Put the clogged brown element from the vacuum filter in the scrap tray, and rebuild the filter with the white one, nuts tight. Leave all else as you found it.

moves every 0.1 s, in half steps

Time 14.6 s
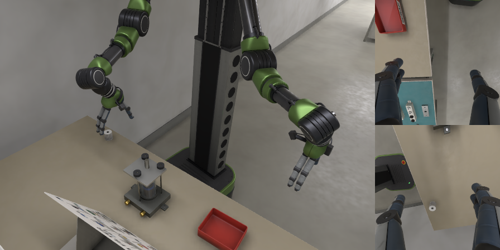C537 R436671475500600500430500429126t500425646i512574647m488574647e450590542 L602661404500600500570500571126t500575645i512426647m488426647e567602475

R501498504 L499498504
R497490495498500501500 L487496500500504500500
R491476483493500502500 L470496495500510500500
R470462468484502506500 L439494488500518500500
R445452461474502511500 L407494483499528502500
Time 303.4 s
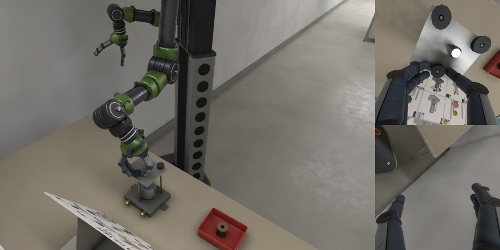C537 R404655597452585480421448467126t500425646i512574647m488574647e496606636 L465678415500600500597500477028t500523646i512478647m488478647e483621498

Lt500495500i500505500m500506500
Lt500499500i500505500m500506500
Li500505500m500506500
Li500505500m500501500
Lt500485495i500509497m500510496
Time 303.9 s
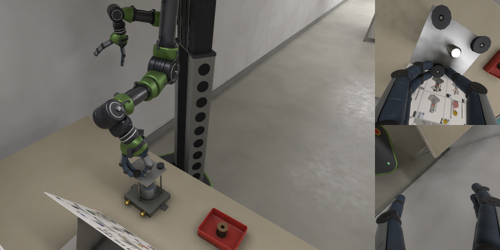C537 R404655597452585480421448467126t500425646i512574647m488574647e496606636 L465678415500600500597500477022t500523646i512483647m488484647e483621498

Lt500472487i500517492m500518491
L501500502498502499500t500464480i500524488m500526487
L501498502500518500500
L499496504500534500500t500467482i500524488
L499496504501548498500
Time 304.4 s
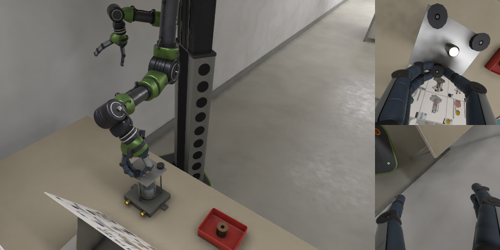C537 R404655597452585480421448467126t500425646i512574647m488574647e496606636 L465678415500600500595500470016t500519644i512484646m488486646e484621499

L499496504499554498500t500468483
L499496504499556498500
L501496504498554499500
L501496504500546500500
L501496504500534500500
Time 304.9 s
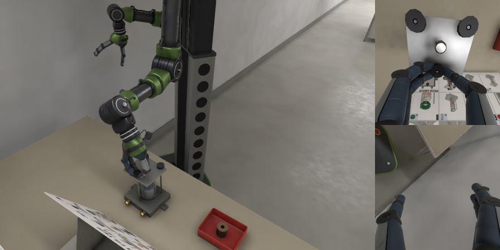C537 R404655597452585480421448467126t500425646i512574647m488574647e496606636 L465678415500600500578500438016t500519644i512484646m488486646e486622505

L501496504500526500500
L501496504498522499500
L501496504498520499500
L501496504498520499500
L501498502500496500500
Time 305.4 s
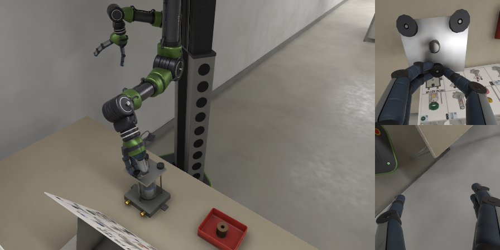C537 R404655597452585480421448467126t500425646i512574647m488574647e496606636 L465678415500600500568500426016t500519644i512484646m488486646e487622508

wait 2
Li500526487
hold
Lt500482492i500515494m500513494
Lt500498500i500502500m500501500
Lt500501500i500499500m500499500
Lt500502500i500498500m500498500
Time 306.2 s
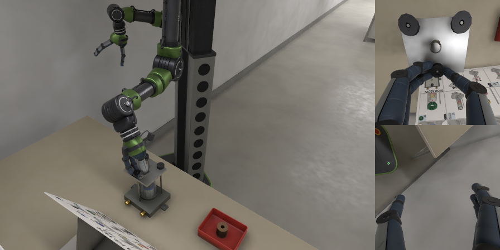C537 R404655597452585480421448467126t500425646i512574647m488574647e496606636 L465678415500600500571500430020t500520645i512483647m488484646e487622507

L501486502t500503500i500497500m500497500
L501460502t500507500i500492500m500491500
L502438507500496500500t500508500i500492500m500489500
L503436518500490500500t500505500m500492500
L506448529500482500500t500501500m500496500
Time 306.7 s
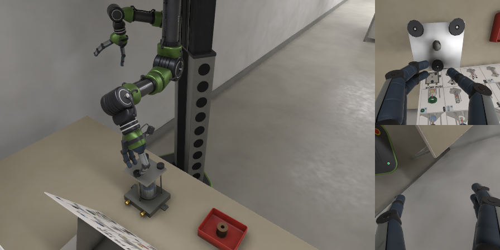C537 R404655597452585480421448467126t500425646i512574647m488574647e496606636 L465670416500600500572500431037t500528645i512475647m488474647e487622507

L509468540500470500500
L510482549500460500500
L513492554500454500500
L514496558500454500500
L513498560502454501500
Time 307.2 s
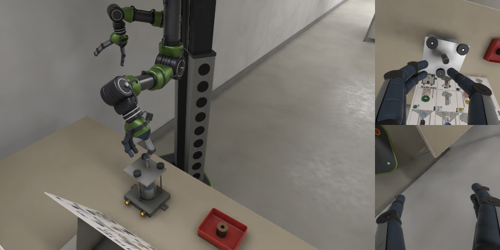C537 R404655597452585480421448467126t500425646i512574647m488574647e496606636 L467666425500600499588500452037t500528645i512474647m488473647e489622511

L513498560502454501500
L512500558502456501500
L511500547500462500500
L508500529
L504506514
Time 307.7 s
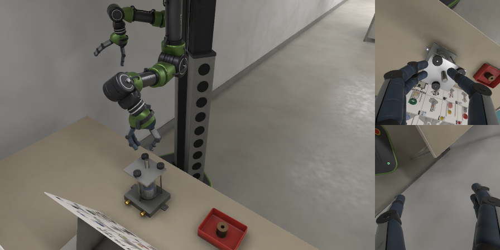C537 R404655597452585480421448467126t500425646i512574647m488574647e496606636 L469666436500600499598500479037t500527645i512474647m488473647e491622516

L501522504
L499536502
L500546500
L500548500
L500544500
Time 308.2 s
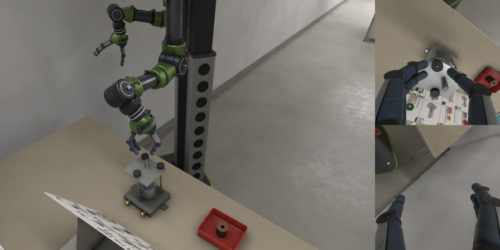C537 R404655597452585480421448467126t500425646i512574647m488574647e496606636 L469673436500600500598500480037t500527645i512474647m488473647e492622517

L499536502
hold
hold
L502502501
hold
hold
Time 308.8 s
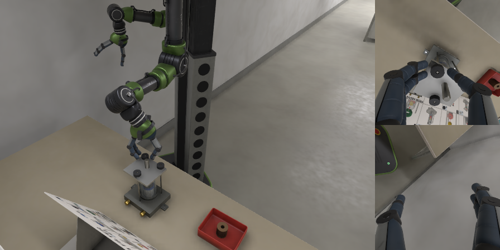C537 R404655597452585480421448467126t500425646i512574647m488574647e496606636 L469678436500600500598500480037t500527645i512474647m488473647e492622517

Lt500498500i500503500m500503500
Lt500496500i500505500m500505500
hold
Lt500496500i500505500m500505500
Lt500496500i500505500m500505500
Li500505500m500505500
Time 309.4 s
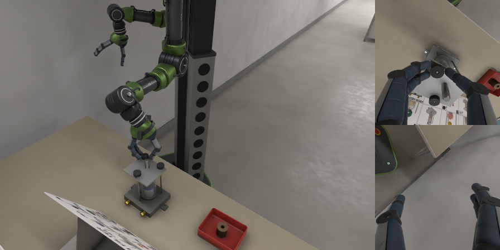C537 R404655597452585480421448467126t500425646i512574647m488574647e496606636 L469678436500600500598500480026t500522645i512480647m488479647e492622517

Lt500496500i500505500m500505500
Lt500501500i500505500m500505500
Li500505500m500500499
Lt500495499i500503499m500504499
Lt500481493i500512495m500514495
Lt500475489i500518492m500520492
L500498500500502500500i500518492
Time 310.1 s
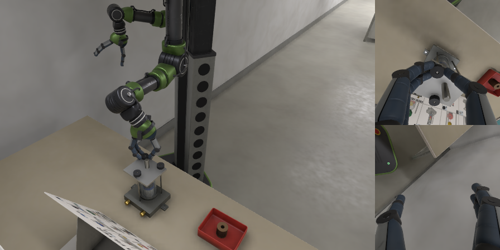C537 R404655597452585480421448467126t500425646i512574647m488574647e496606636 L469678437500600500598500480018t500519645i512485646m488483646e492622517

L500498500500516500500m500520492
L499498502500532500500t500475488i500520491m500522490
L499498502500546500500t500472486i500523489m500525489
L499498502500552500500t500469484i500525488m500527488
L499496502500554500500m500526488
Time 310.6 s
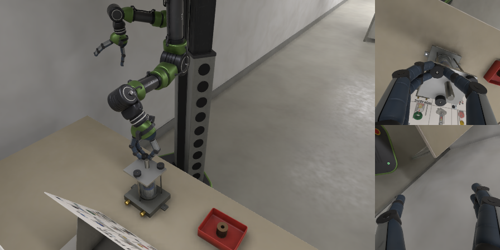C537 R404655597452585480421448467126t500425646i512574647m488574647e496606636 L469678436500600500592500460017t500519644i512486646m488484646e493622520

L499496502500556500500
L499496502498556499500
L499496502498554499500t500475488i500520491m500521491
L499496502498540499500t500490496i500508497m500508497
Lt500501500i500499500m500499500
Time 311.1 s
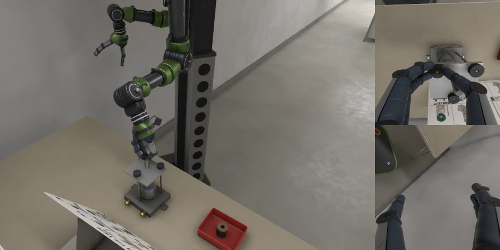C537 R404655597452585480421448467126t500425646i512574647m488574647e496606636 L470678436500600500571500429017t500519644i512485646m488484646e496621526

Lt500502500i500498500m500498500
Lt500503500i500497500m500497500
Lt500503500i500497500m500496500
Lt500505500i500493500m500494500
hold
